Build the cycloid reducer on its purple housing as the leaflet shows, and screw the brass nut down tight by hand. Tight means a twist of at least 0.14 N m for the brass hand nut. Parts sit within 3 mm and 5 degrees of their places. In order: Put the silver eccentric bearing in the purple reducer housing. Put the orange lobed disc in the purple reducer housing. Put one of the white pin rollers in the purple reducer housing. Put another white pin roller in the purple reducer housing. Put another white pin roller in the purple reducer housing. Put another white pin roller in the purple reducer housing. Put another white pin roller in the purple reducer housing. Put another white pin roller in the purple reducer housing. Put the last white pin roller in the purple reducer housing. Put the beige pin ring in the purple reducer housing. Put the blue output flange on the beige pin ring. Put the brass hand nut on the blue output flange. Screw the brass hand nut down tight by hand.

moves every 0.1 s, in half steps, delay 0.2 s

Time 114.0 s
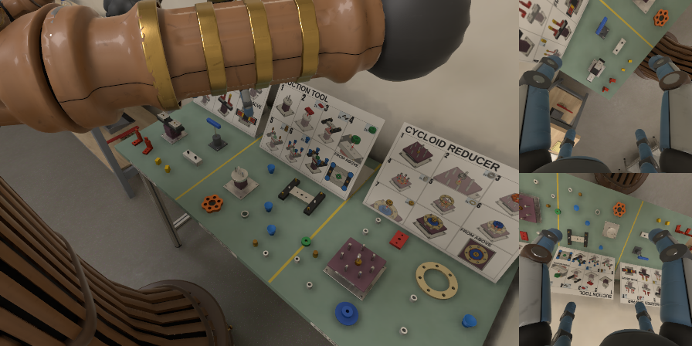C547 R479607426503599514475487596196t500390679i609500679m500609679r391500679e533531329 L396615504500600500559500419196t500610679i610500679m500390679r390500679e301585494

R493510448488512503500e500464490
R496508455489512505500e499472492
R496506458490512503500e499474492
R497504463493510503500e498476489
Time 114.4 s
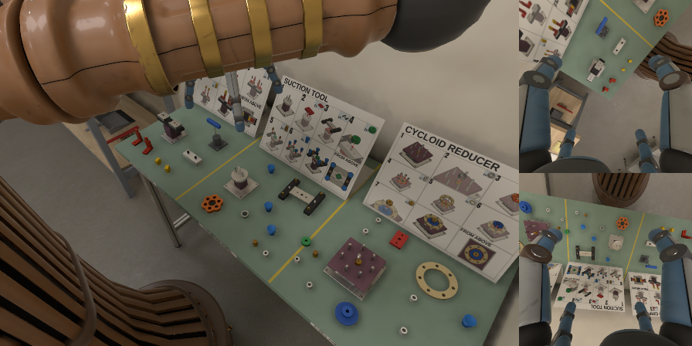C547 R478610415501600505486495599196t500390679i609500679m500609679r391500679e533523325 L396614504500600500559500419196t500610679i610500679m500390679r390500679e301585494

R498504472493506503500e498484496
R498502479494504501500e500486497
R499500484497504500500e500490497
hold
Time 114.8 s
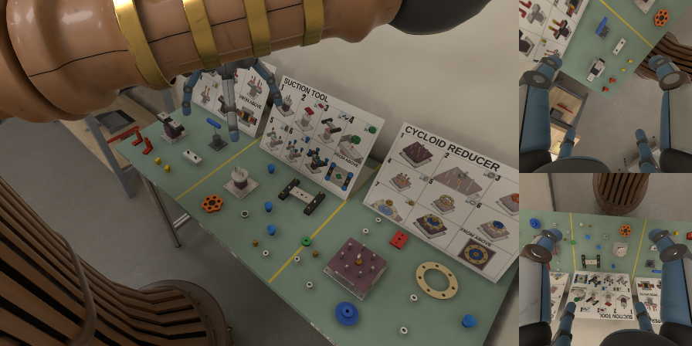C547 R477611409500600500492500600196t500390679i609500679m500609679r391500679e533518323 L396614504500600500559500419196t500610679i610500679m500390679r390500679e301585494

R499500494
hold
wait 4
R497498493
hold
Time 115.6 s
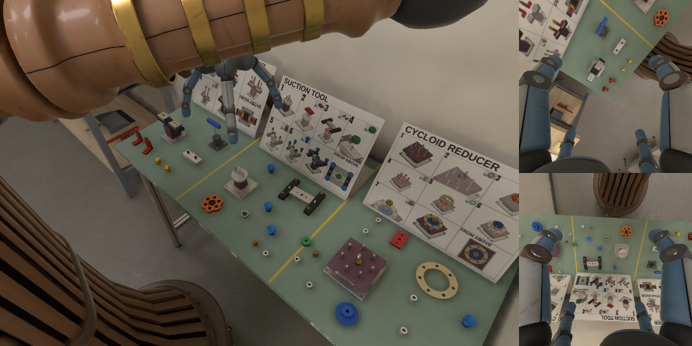C547 R477611408500600500493500600196t500390679i609500679m500609679r391500679e533518323 L396615504500600500559500419196t500610679i610500679m500390679r390500679e301585494

R499498494
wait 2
R500500497 L500500497
R500508497e500510503 L500506497e503506502
R498518496e500520503 L498516496e503518502
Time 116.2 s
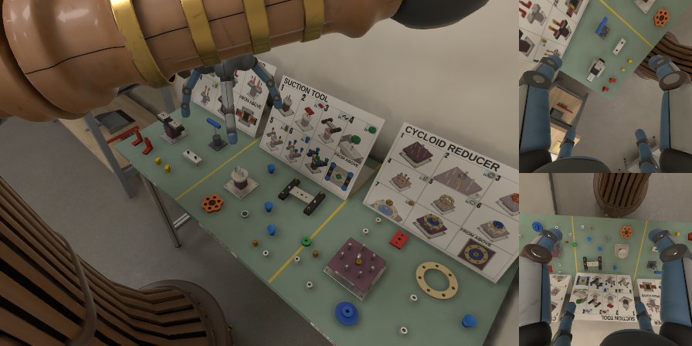C547 R477611408500600500493500600196t500390679i609500679m500609679r391500679e533517323 L396615504500600500559500419196t500610679i610500679m500390679r390500679e301585494

R499526494e499530502 L498526496e503528502
R501534496e499538502 L500534497e505536504
R500544497e500546503 L500544497e504542501
R500552497e502552504 L501552496e502546497
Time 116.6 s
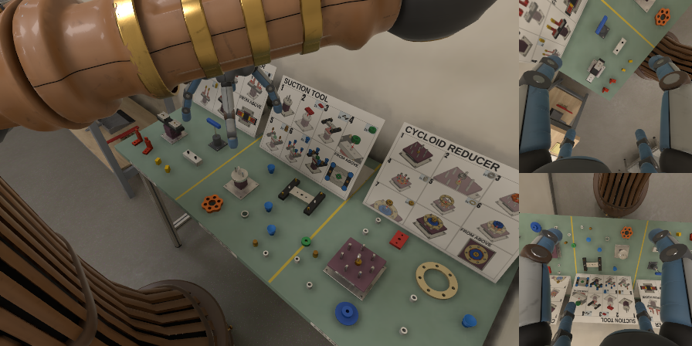C547 R477616408500600500493500600196t500390679i609500679m500609679r391500679e533523323 L396620504500600500559500419196t500610679i610500679m500390679r390500679e301591494

R500544497e500544503 L500542497e503540500
R499536494e499538502 L498534496e505536504
R499534494e499540502 L498534496e504538505
R498540496e500546503 L498540496e503542502
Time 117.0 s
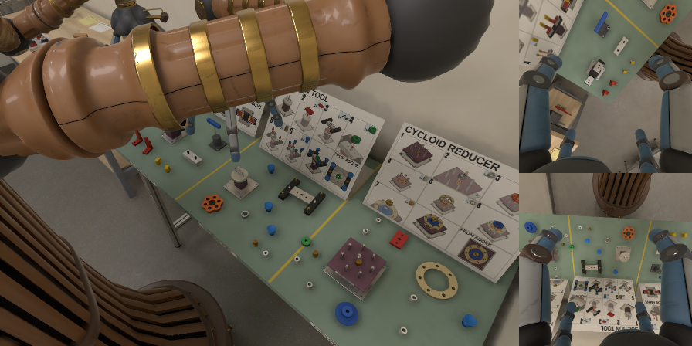C547 R477626408500600500493500600196t500390679i609500679m500609679r391500679e533533323 L396630504500600500559500419196t500610679i610500679m500390679r390500679e300601493

R500540497e500544503 L500538497e505540504
R500540497e500542503 L500538497e505540504
R500538497e499540502 L501536496e505538504
R500536497e499540502 L501536496e505538504
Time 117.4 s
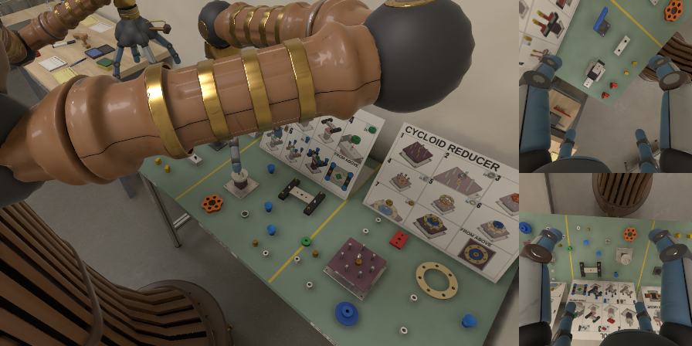C547 R477635408500600500493500600196t500390679i609500679m500609679r391500679e533542323 L396639504500600500559500419196t500610679i610500679m500390679r390500679e300610493

R501536496e499542502 L500536497e505538504
R499540494e500544503 L498540496e503540502
R498540496e500544503 L498540496e503540502
R500540497e500542503 L500538497e505540504
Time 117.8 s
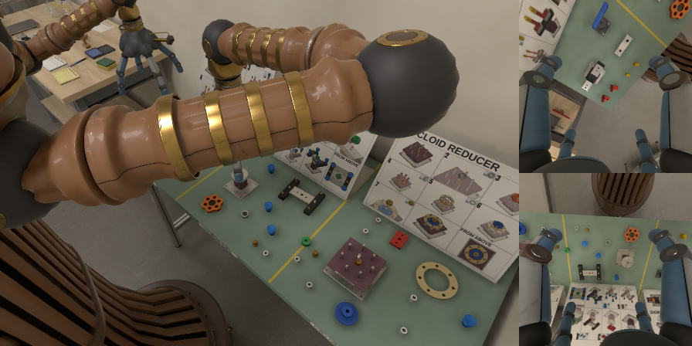C547 R477644408500600500493500600196t500390679i609500679m500609679r391500679e533551323 L396648504500600500559500419196t500610679i610500679m500390679r390500679e300619493

R500538497e500542503 L500536497e505540504
R500536497e499542502 L500536497e505538504
R500538497e499542502 L500536497e505538504
R500540497e500542503 L500538497e503540502
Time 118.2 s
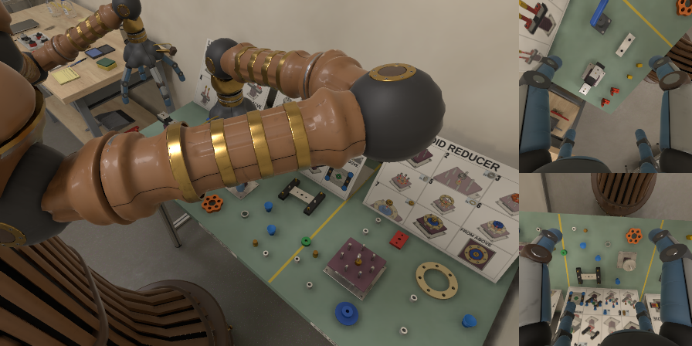C547 R477653408500600500493500600196t500390679i609500679m500609679r391500679e533560323 L396657504500600500559500419196t500610679i610500679m500390679r390500679e300628493

R498538496e500542503 L500538497e503540502
R498536496e500540500 L500536497e505538504
R501532496e500538500 L501532496e505536506
R501526496e500532500 L501524496e507532507
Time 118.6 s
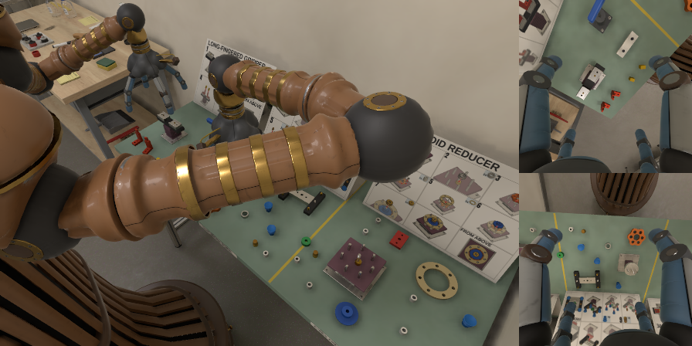C547 R477662408500600500493500600196t500390679i609500679m500609679r391500679e533569323 L396666504500600500559500419196t500610679i610500679m500390679r390500679e300637493

R500516497e499520502 L500514497e505520506
hold
hold
hold
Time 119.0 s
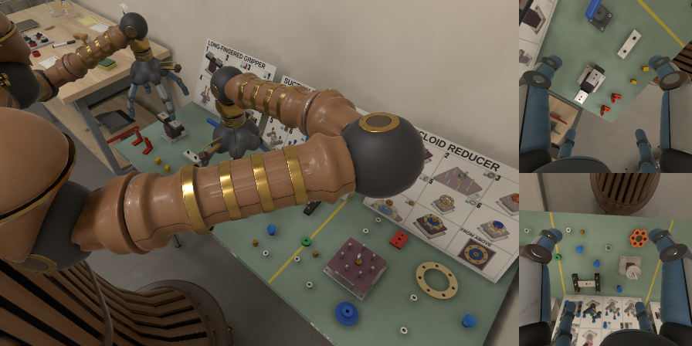C547 R477667408500600500493500600196t500390679i609500679m500609679r391500679e533573323 L396671504500600500559500419196t500610679i610500679m500390679r390500679e301641494

hold
hold
Ri503500499r497500499
Ri513500494r487500494
Ri523500489r477500489
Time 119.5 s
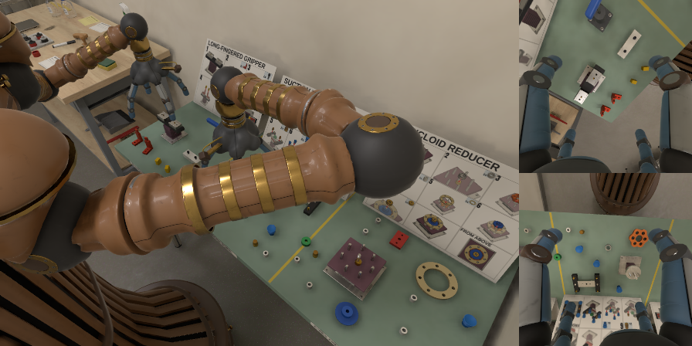C547 R477667408500600500493500600196t500390679i610500679m500609679r390500679e533573323 L396671504500600500559500419196t500610679i610500679m500390679r390500679e301641494

Ri526500486r474500486
Ri521500486r479500486
Ri514500489r486500489
Ri505500495r495500495
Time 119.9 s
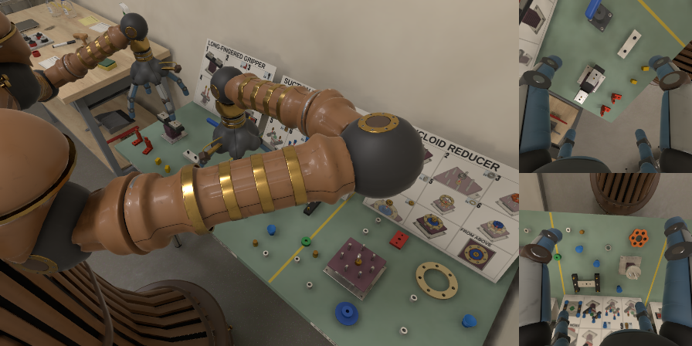C547 R477667408500600500493500600196t500390679i639500664m500609679r361500664e533573323 L396671504500600500559500419196t500610679i610500679m500390679r390500679e301641494

Ri505500496r492500493
Rt500501500i506500495r494500495
R500504497t500506500m500494500
R500514497t500511500m500489500
R499524494t500511500m500489500
